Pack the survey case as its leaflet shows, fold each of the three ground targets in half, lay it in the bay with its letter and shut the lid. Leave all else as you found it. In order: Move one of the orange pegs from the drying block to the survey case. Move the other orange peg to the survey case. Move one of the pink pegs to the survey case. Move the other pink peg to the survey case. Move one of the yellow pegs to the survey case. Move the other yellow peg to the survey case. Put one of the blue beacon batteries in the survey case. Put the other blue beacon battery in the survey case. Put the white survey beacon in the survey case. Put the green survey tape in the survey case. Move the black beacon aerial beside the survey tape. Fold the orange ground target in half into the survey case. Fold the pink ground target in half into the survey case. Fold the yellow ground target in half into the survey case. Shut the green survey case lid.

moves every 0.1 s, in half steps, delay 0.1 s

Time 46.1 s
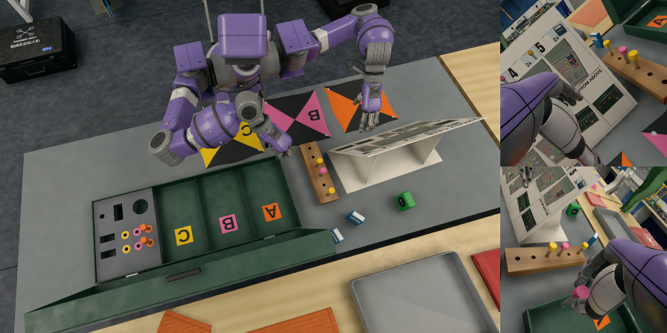C568 R513707347500600500581500442014t515530624i524559626m506559625r490543556e426691346 L595717387500600500493500600096t515512623i521394624m504394625r487393622e607693481

R418498447500528502500t501510497e427498523
R414498445500528500500
R414498445500528500500
R412500443500530502500
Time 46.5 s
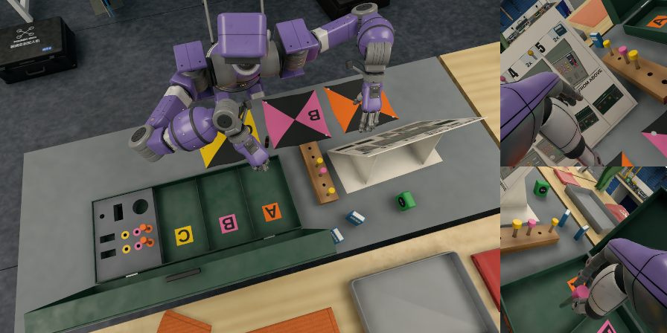C568 R495707335500600500568500426014t515530624i524559626m507559625r490543556e410692351 L595717387500600500493500600096t515512623i521394624m504394625r487393622e607693481

R416500443500530502500
R416498443500530500500
R416498441500530500500
R416498441500528502500
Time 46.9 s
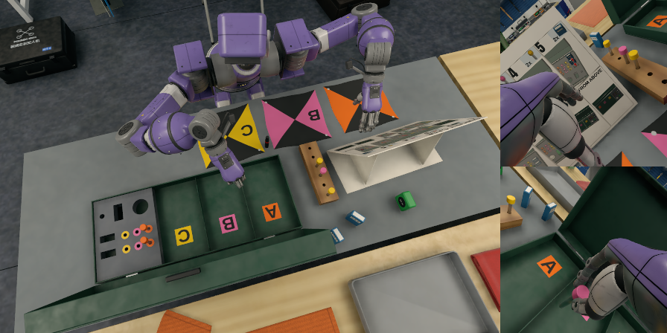C568 R477707323500600501550500413014t515530624i524559626m507559625r490543556e399694357 L595717387500600500493500600096t515512623i521394624m504394625r487393622e607693481

R416500443498528502500
R416498443498530500500e465500527
R418498445500530500500e471494525
R418496445500530500500
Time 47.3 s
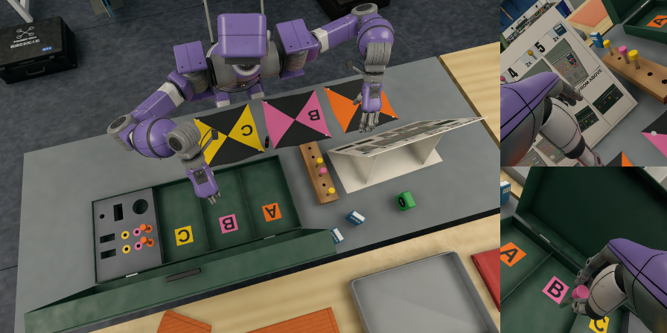C568 R462707312500600500533500406014t515530624i524559626m507559625r490543556e394694362 L595717387500600500493500600096t515512623i521394624m504394625r487393622e607693481

R418498443498528502500
R416498441498530502500t502510498
R420496443500530500500m499496498
R418496445500530500500t502512497
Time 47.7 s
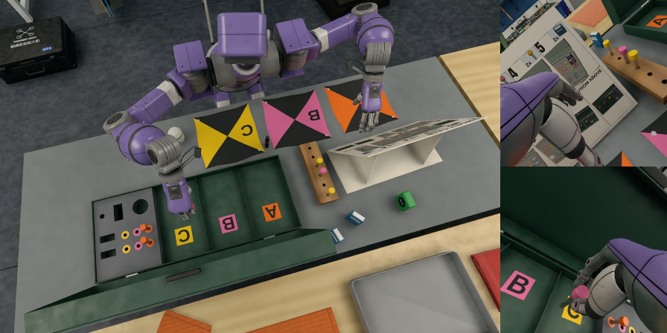C568 R444706300500600500512500401014t516529624i524559626m507559625r490543556e390694365 L595717387500600500493500600096t515512623i521394624m504394625r487393622e607692481

R418496447498528502500t502514496i498492497m499495498
R412498447498528502500t502515496m500495498
R410498453498526500500t502514496
R408500459500524500500e494492506
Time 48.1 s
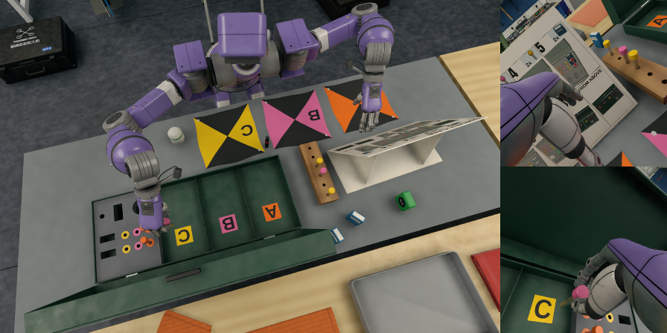C568 R424705288500600501489501401014t516530624i524559626m506559625r490543556e389694366 L595717387500600500493500600096t515512623i521394624m504394625r487393622e607692481

R405502461500522502500i498491497
R405500461498522502500
R409502463498522500500
R415514465498520500500
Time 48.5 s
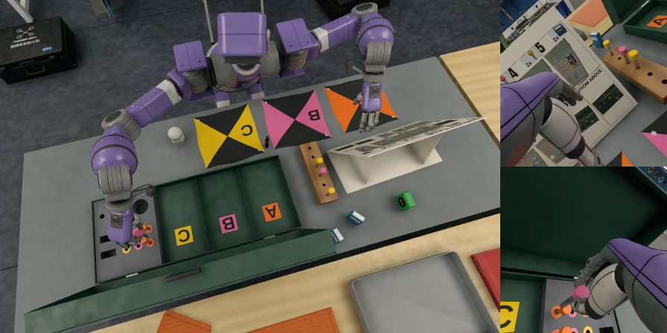C568 R407706281500600501475501403014t516530624i523559626m506559625r490543556e389693366 L595717387500600500493500600096t515512623i521394624m504394625r487393622e607692481

R423532469498518502500
R451552480
R482562493
R500554500t501512496i499492497m500496498
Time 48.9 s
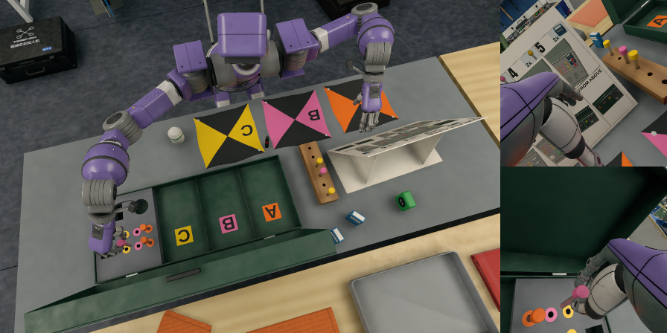C568 R393715275500600500466500406014t516530624i523559626m506559625r490543556e388696366 L595717387500600500493500600096t515512623i521394624m504394625r487393622e607692481

R504536500500500500500t501510498i499493498m500497499
R504518500
hold
hold
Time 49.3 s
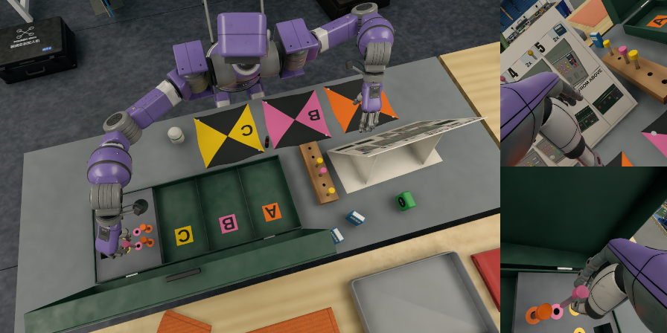C568 R394720275500600500466500406014t516530625i524559626m506559625r490543556e387698367 L595717387500600500493500600096t515512623i521394624m504394625r487393622e607692481

hold
R498502502
R498506504500500498500
R498508506498500496500
R498510506498500494500e487498514
R498514506
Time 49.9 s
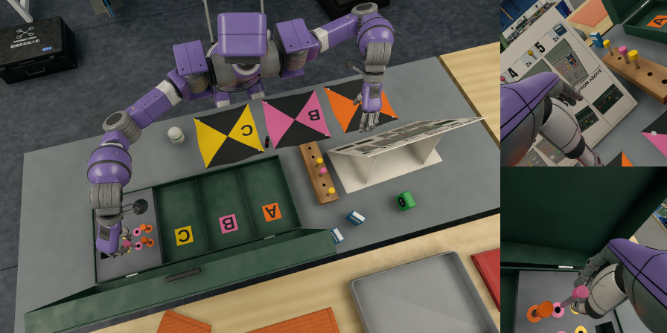C568 R394721276501600500466500406014t516530625i524559626m506559625r490543556e386698368 L595717387500600500493500600096t515512623i521394624m504394625r487393622e607692481

R500520506500500496500
R500522504
R500522502
R500522500
